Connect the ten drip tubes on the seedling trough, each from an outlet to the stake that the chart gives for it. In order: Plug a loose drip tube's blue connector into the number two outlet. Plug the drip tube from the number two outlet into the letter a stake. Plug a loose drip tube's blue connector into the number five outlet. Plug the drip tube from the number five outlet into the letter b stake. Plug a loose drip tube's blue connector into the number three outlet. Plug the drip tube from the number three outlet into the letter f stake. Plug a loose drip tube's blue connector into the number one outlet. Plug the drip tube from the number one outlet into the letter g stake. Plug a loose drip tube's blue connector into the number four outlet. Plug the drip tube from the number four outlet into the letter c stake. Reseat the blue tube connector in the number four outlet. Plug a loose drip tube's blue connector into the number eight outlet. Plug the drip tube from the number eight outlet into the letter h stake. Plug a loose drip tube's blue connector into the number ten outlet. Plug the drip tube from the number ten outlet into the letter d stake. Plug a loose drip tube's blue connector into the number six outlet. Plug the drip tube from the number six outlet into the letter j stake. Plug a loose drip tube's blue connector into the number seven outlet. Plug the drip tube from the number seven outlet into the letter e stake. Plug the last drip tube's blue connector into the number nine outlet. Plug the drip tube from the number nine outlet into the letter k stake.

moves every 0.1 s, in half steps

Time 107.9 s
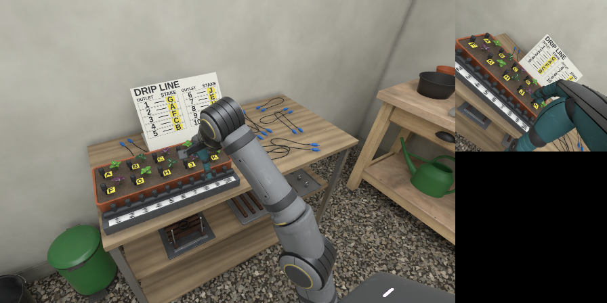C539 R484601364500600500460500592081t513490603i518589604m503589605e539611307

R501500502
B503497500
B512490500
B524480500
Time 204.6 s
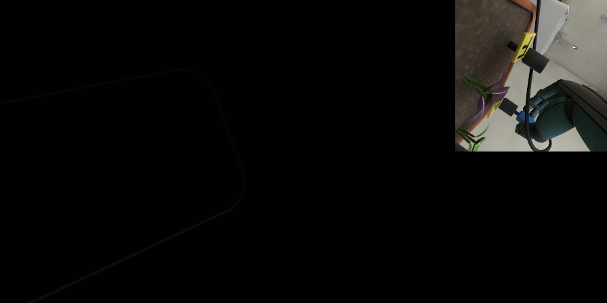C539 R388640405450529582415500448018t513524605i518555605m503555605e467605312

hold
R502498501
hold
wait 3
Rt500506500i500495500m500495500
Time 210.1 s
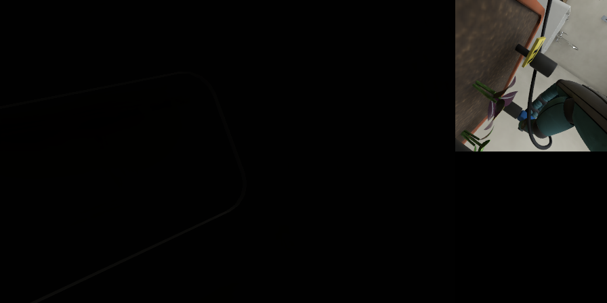C539 R388642405450528582415500448007t511530605i514549605m503549606e467606313

hold
R500492500
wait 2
R500490500
hold
R500488500
hold
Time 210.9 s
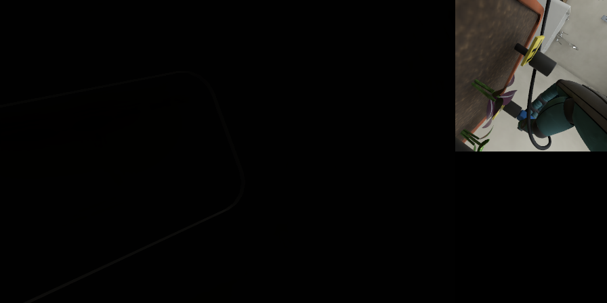C539 R388641405450528582415500448007t512530605i514549605m503549606e467605313

hold
hold
R500490500
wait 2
R500492500
R502494499t502522491i503485494m501493497
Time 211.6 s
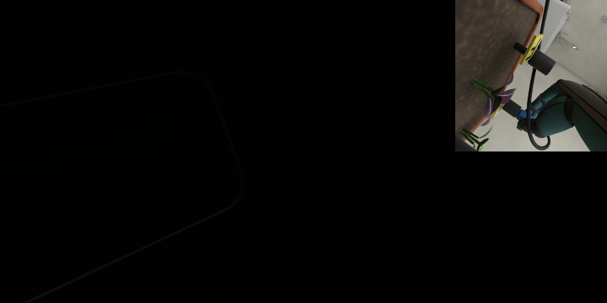C539 R388641405450528582415500448007t513529605i514549605m503549606e467605313

Rt500506497i503497498m500501499
Rt500494500i503507500m500507500
Rt499492500i501508500m500508500
R502498499t499492500i501508500m500507500
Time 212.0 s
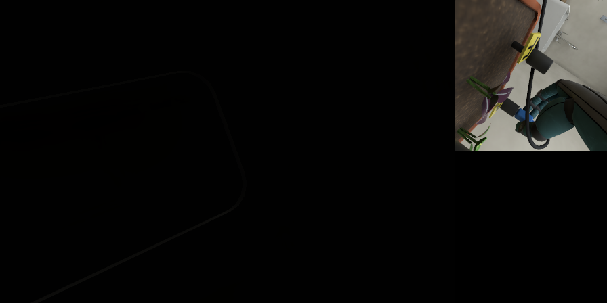C539 R388640405450527582415500448019t513524605i517555605m503556606e467605313

Ri500504500m500503500
Rt500498500i500501500
hold
Rt500501500i500499500
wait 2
R507494494
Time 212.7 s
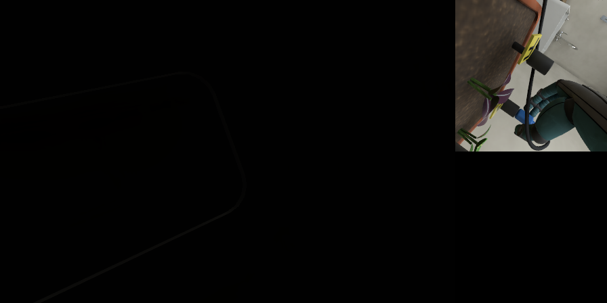C539 R388641405450527582415500448023t513522605i518557605m503558605e467605313

R513490486
R521482473
R528476461
R533472451
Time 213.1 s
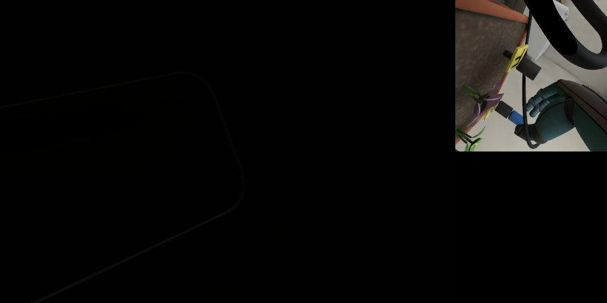C539 R391638401450527582415500448023t513522605i518557605m503558605e466601309

R538468445e489448434
R536468444
R532468447
R527472457
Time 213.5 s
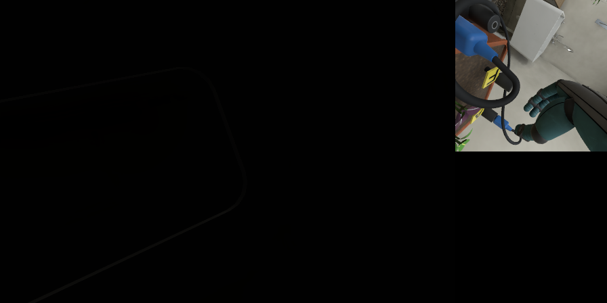C539 R396634393450527582415500448023t513522605i518557605m503558605e464593299

R523478466
hold
R509494489
hold
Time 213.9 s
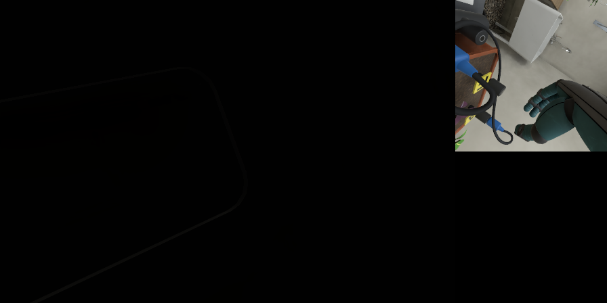C539 R398632389450527582415500448023t513522605i518557605m503558605e465590295

hold
hold
R513488496496504501500
R528474488491508505500m500499500
R550454477486516508500
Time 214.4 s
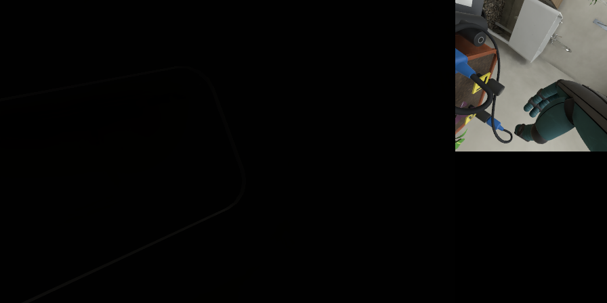C539 R399631389451528582414499449023t513522605i518557605m503557605e466588294

R568440468480522510500i500499500
R584428459475528514500
R591422457469530515500
R594430464467534516500
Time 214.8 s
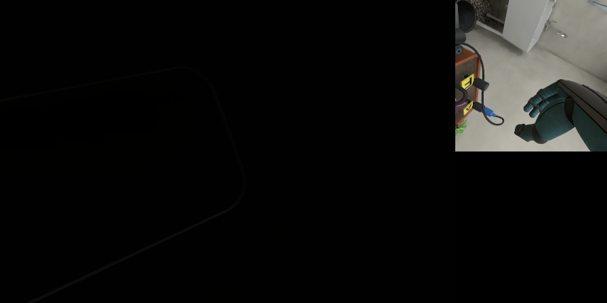C539 R408623384458533584410490459022t513522605i518556605m503557605e472576285

R588442479465534516500
R577464498465536516500
R567482514465536516500
R559496524465536516500e543472504
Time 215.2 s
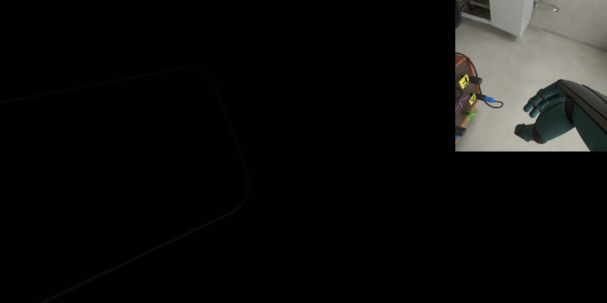C539 R422614381471546584405475481022t513522605i518556605m503557605e483566280

R555500532465536516500
R553500532465536516500
R552500535465536516500
R551500533466536518500
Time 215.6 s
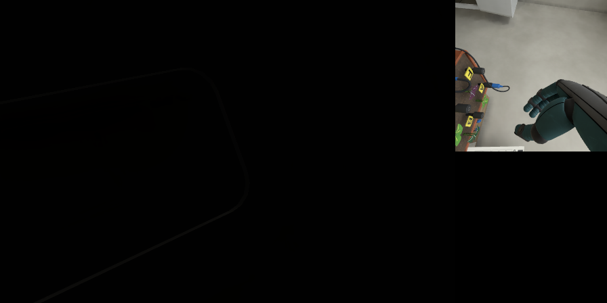C539 R431615385481559579406465504022t513522605i518556605m503557605e489563281

R550500535468536518500
R550502535468536518500
R551502537467536516500
R550502535465536516500
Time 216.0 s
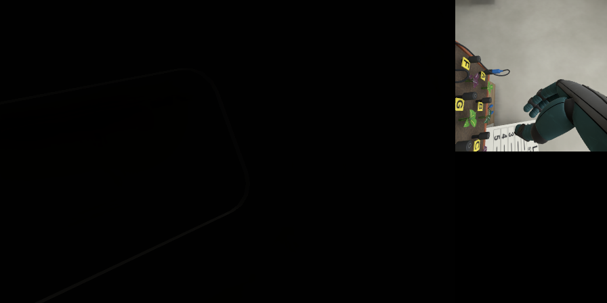C539 R437616389488569571412460524022t513522605i518556605m503557605e492561284

R552502535465536516500
R552500535465536516500
R552500537467536516500e534490532
R552498537468536518500e524494526
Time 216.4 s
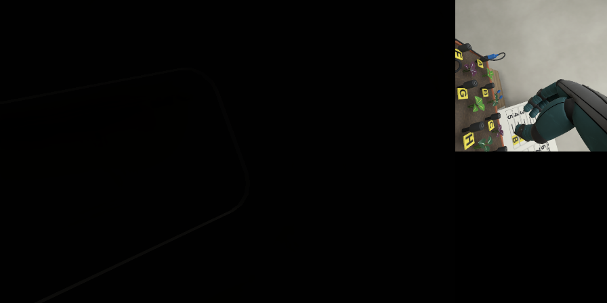C539 R446617394495582557423460550022t513522605i518556605m503557605e498559289

R552498537468536518500
R554500536468536518500
R555502538465536516500
R557502538465538516500
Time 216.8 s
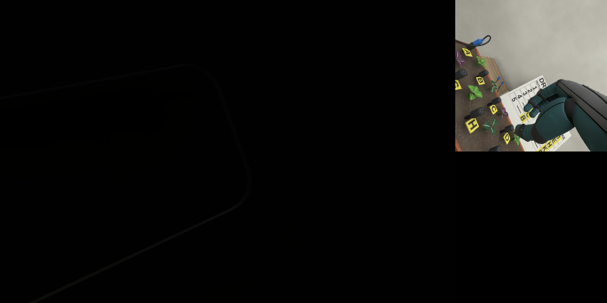C539 R454617399496590544438463569022t513522605i518556605m503557605e497560291

R556502536465538516500
R556502534467538516500
R556502534467538516500
R554502536467536516500e463534538
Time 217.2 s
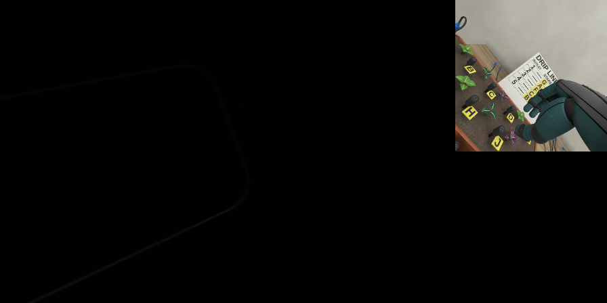C539 R462618404495596528455472585022t513522605i518556605m503557605e487565293

R552502537465536516500
R554504536466536518500
R554504534468536518500
R553506532469534515500
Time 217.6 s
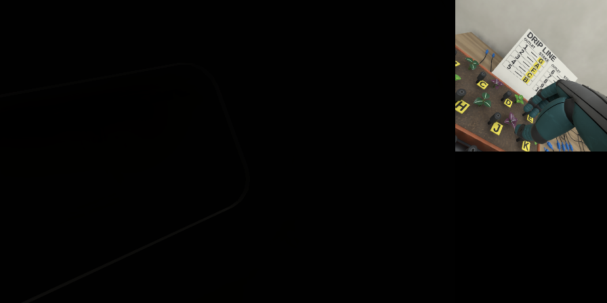C539 R470618409490599512474485596022t513522605i518556605m503557605e483571301

R550504529471532515500
R540504524474526512500
R533502520480520510500
hold
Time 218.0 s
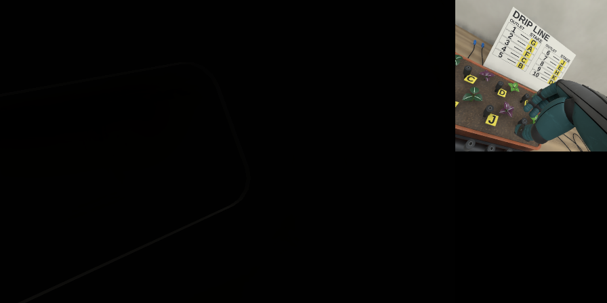C539 R476619412484599500490498599022t513522605i518556605m503557605e483575308

hold
R505500503
R502500501500502500500
hold
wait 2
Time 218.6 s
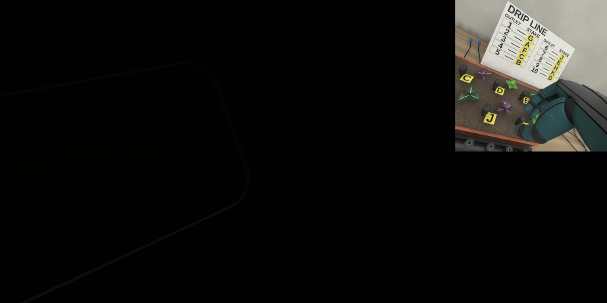C539 R477619413483599498493500600022t513522605i518556605m503557605e484576310

hold
B502494500
B506483500
B511470499
B515458499
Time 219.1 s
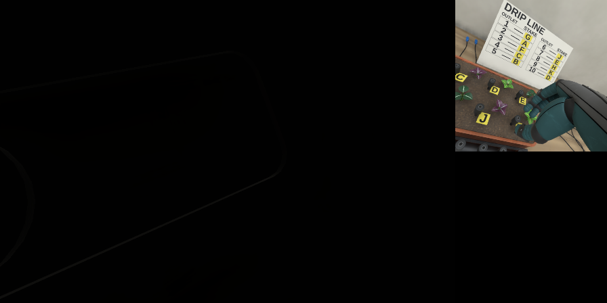C539 R482619417483599499493500600022t513522605i518556605m503557605e488576314

B518449499
B520441499
B522436499
B523434499
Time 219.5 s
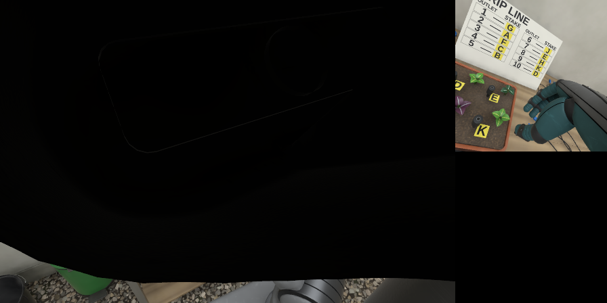C539 R500619433483599499493500600022t513522605i518556605m503557605e506576330

B523435498
B522439498
B520445499
B517454499
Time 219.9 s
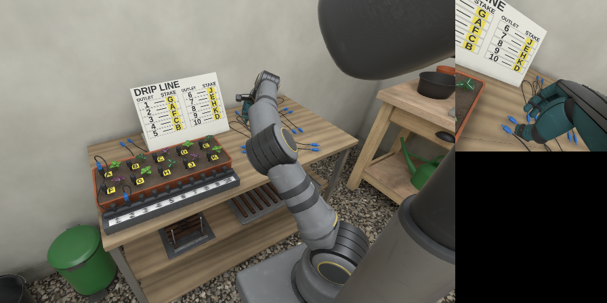C539 R519619452483599499493500600022t513522605i518556605m503557605e524576348

B512464499
B508477500
B504489500
hold
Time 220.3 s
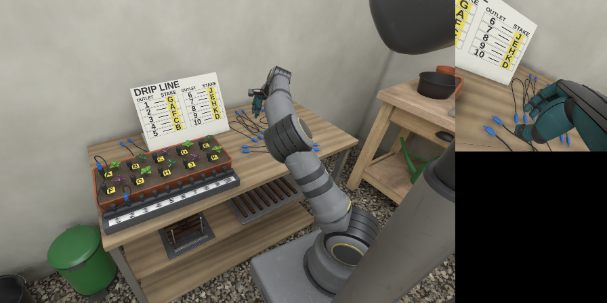C539 R528619460483598499494500600022t513522605i518556605m503557605e533576356

hold
hold
hold
R499514504
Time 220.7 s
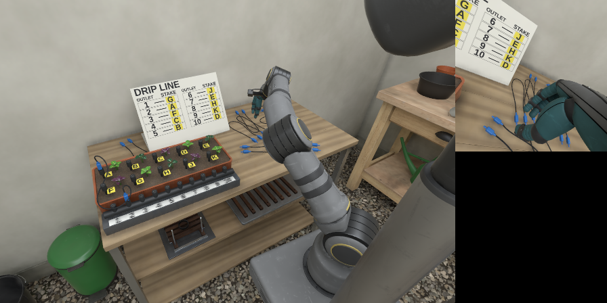C539 R528619459483599499494500600022t513522605i518556605m503557605e533576356

R495530506t500501500
R493554510
R489574514
R489594518
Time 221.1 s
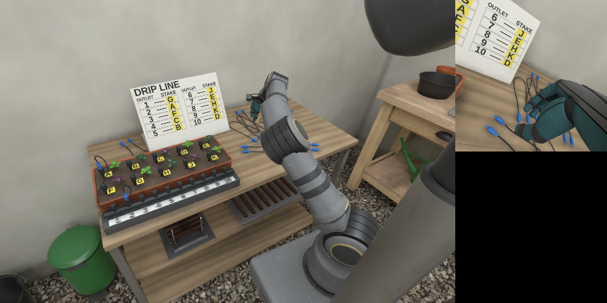C539 R527625460483599499494500600021t513523605i518556605m503557605e531578357

R485608521
R488616522501498502500
R487618520m500499500
R487620520
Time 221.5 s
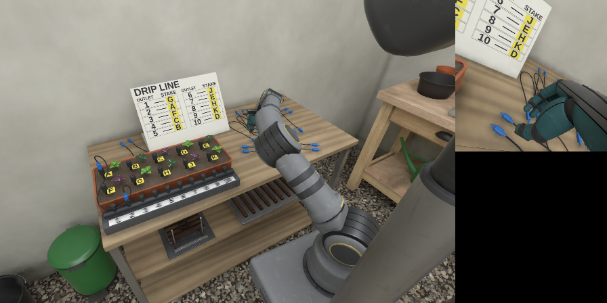C539 R524642463483598498493500600021t513523605i518556605m503556605e529584361

R487620518e479562529
R489614518502500499500
R492604517
R495588512
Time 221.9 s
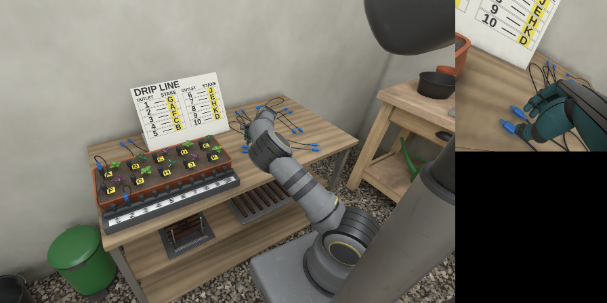C539 R522659466483598499493500600021t513523605i518556605m503556605e526593366

R496568509
R497544505
R499524502
hold
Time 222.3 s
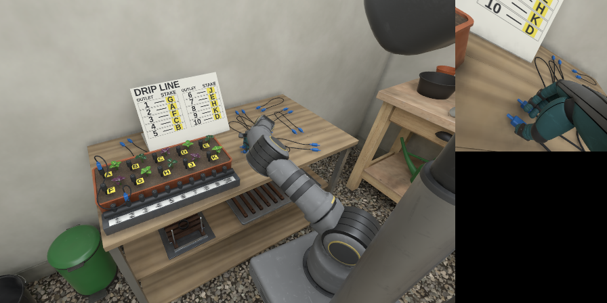C539 R522668467483599499492500600021t513523605i518556605m503556605e526598368

hold
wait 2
R502502501
R504506501498502501500
R504510501
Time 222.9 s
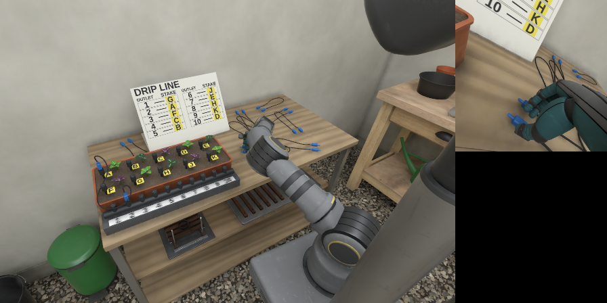C539 R522669467483598499493500600021t513523605i518556605m503556605e526598368

R504512501
R502514501
R500514500
R500514500
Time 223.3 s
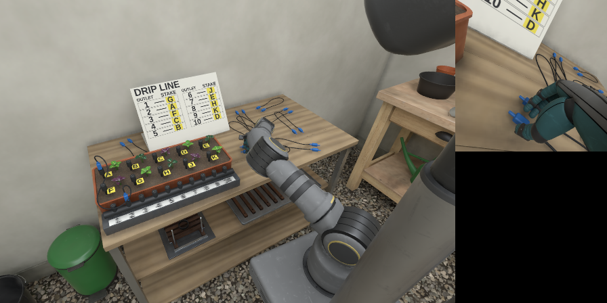C539 R522671468483598498493500600021t513523605i518556605m503556605e526599369

R500512500
R502510499
R502508499
R502506499
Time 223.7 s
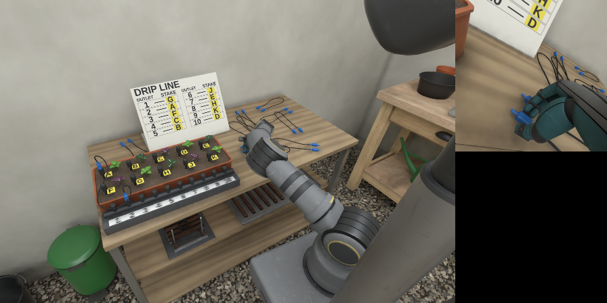C539 R522672467483598498493500600021t513523605i518556605m503556605e526600369

R500506500
R501506502
hold
R501504502
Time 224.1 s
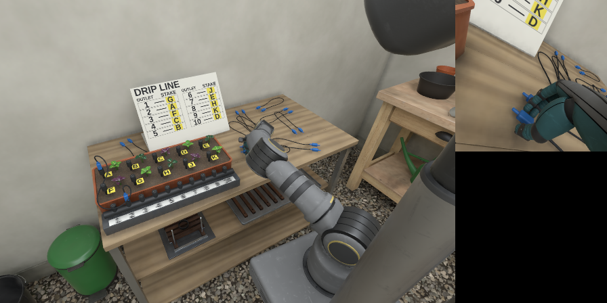C539 R522673468483598499493500600020t513523605i518556605m504555605e526601369

hold
R500504500
R502500499m500501500
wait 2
Rm500501501
hold
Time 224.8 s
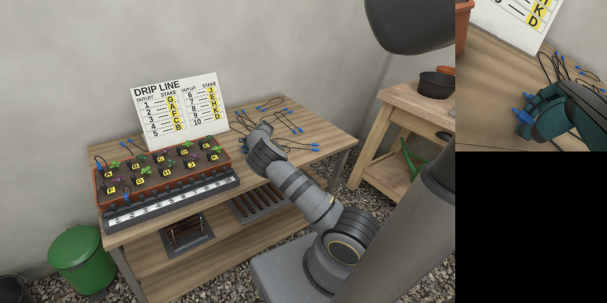C539 R522673468483598499493500600020t513523605i518556605m504555605e526601369

hold
Rt500505500i500496500m500497501
R501500502t500506500i500495500m500495500
Rt500506500i500495500m500495500
Rt500506500i500495500m500494500
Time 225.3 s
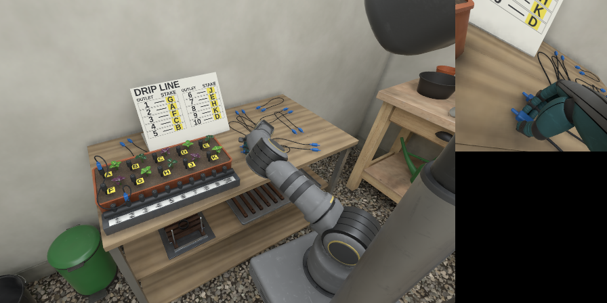C539 R522673468483598499493500600012t513527605i518552605m504552605e526601369

Rt500502500i500495500m500495500
Rt500503498i500498499m500499499
Rt501511496i500494498m500498498
Rt502519493i499491496m500496497
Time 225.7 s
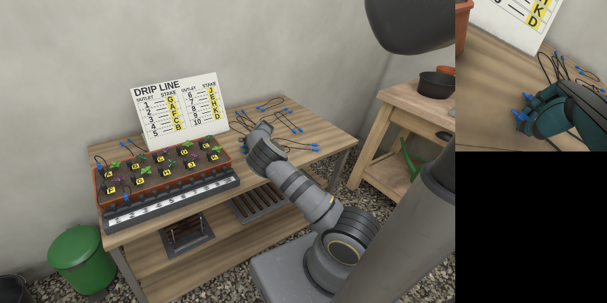C539 R522673468483598499493500600010t513527605i518550606m504550605e526601369

Rt502520492i499489495m500494497
Rt502519493
hold
Ri500488496
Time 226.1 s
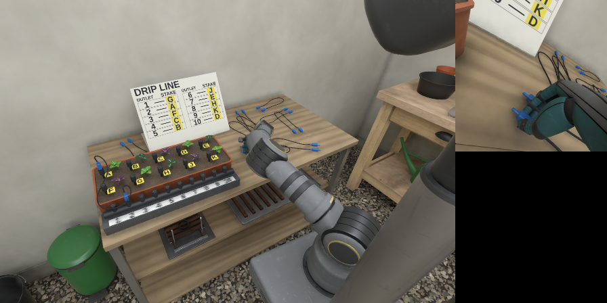C539 R522674468483598498493500600008t513530604i517550605m503550605e526601369

hold
hold
hold
R502484499
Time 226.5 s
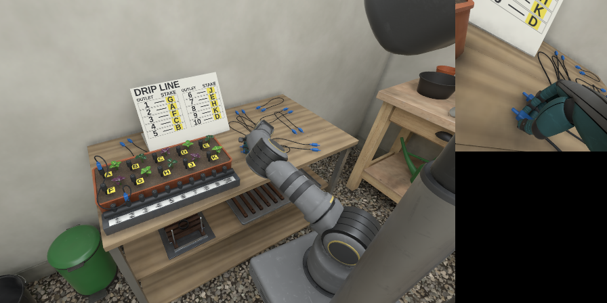C539 R522673468483598498493500600008t513530604i518550605m503550605e526601369

R506466500
R510436499
R513414500
R514390498502498499500
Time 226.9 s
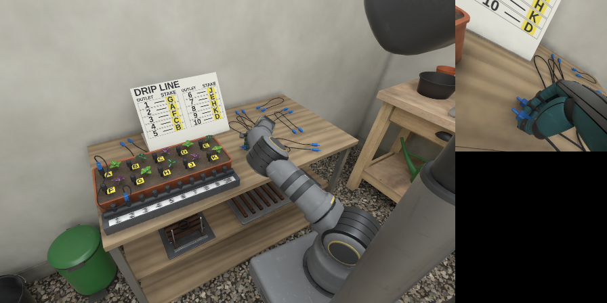C539 R523668468483598499493500600008t513530604i518550605m503550605e526598368

R515378496504496499500e510446476
R518370489508492498500
R520370484509490495500
R520368477514484492500
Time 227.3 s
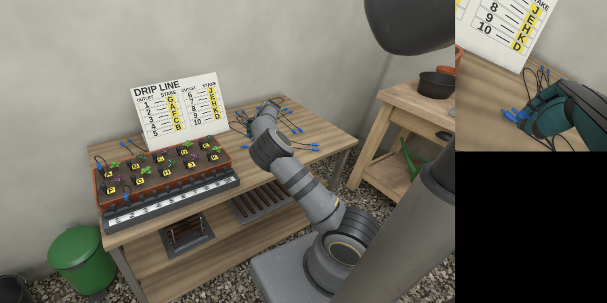C539 R525648467484599501490497599008t513530604i518550605m503550605e527589364

R523370470518482491500e512430449
R523370464522480489500
R524372462522478489500
R524372460521478488500
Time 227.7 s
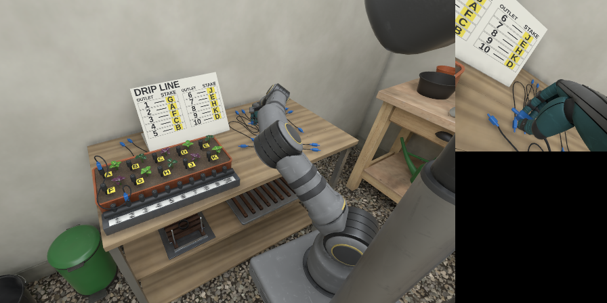C539 R528628462488599510480488597008t513530604i518550605m503550605e529579356

R524372460521478488500e530438439
R526370459523478487500t501518493i499488495
R527370459524478489500
R528370461524478489500
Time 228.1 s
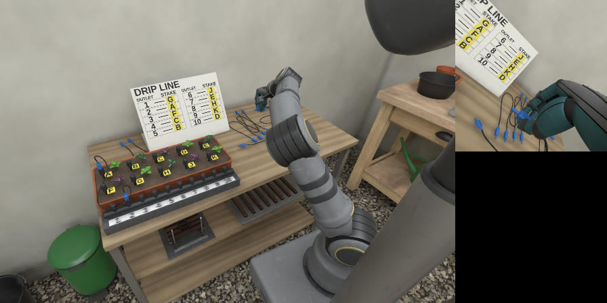C539 R532609456493597521468478592007t513530604i517550605m503550605e533570346

R528372461522478489500
R529374462521478488500
R529376462521478488500
R527382465521478488500e543468462
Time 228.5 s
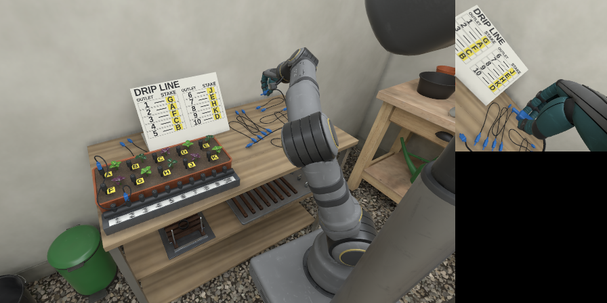C539 R536590451496595532456470585007t513530604i517550605m503550605e539564339

R524392468520480490500
R522410475516484491500
R517428480513488494500
R513454488
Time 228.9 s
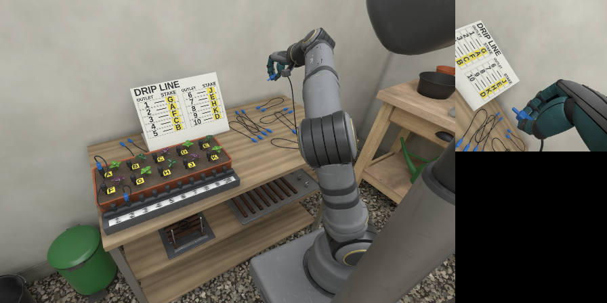C539 R539575446497591541447464577007t513530604i517550605m503550605e544560334

R507474494
hold
R502496501500498500500
hold
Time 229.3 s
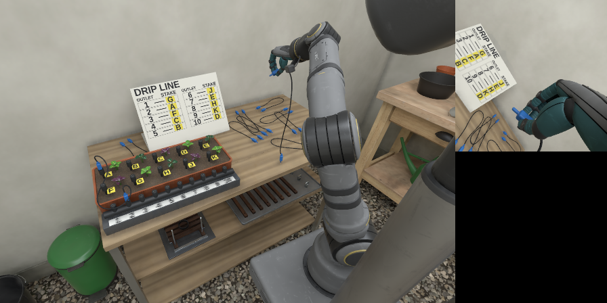C539 R540571446497591542446463575007t513530604i517550605m503550605e545560334

R501500502
hold
hold
hold
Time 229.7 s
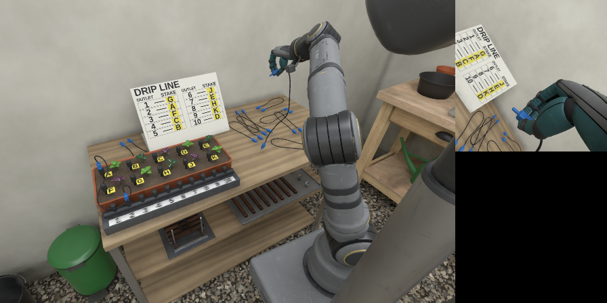C539 R540571446497591542445463575007t513530604i517550605m503550605e545560334

hold
hold
Rt500517493
hold
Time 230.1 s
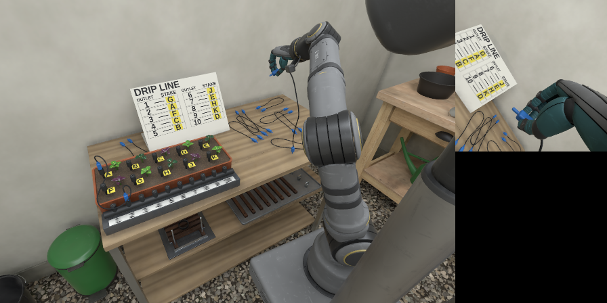C539 R540571446497591542445463575007t513530604i517550605m503550605e545560334

hold
hold
hold
hold
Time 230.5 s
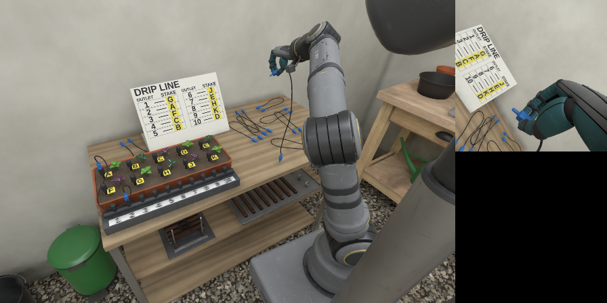C539 R540571446497591542445463575008t512530604i517550605m503550605e545560334

hold
hold
hold
hold
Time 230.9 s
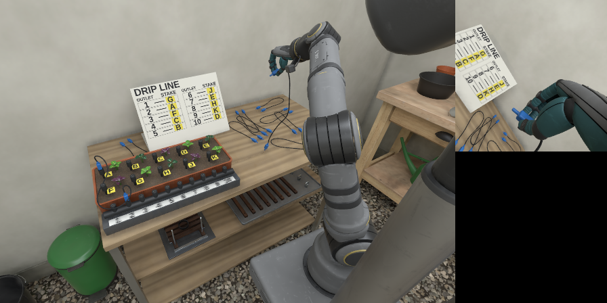C539 R540571446497591542445463575008t512530604i517550605m503550605e545560334

hold
hold
hold
hold
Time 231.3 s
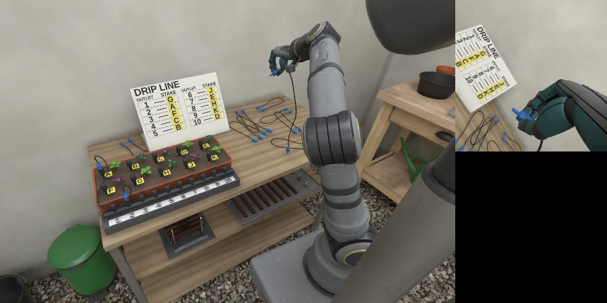C539 R540571446497591542445463575008t512530604i517550605m503550605e545560334

hold
hold
hold
hold
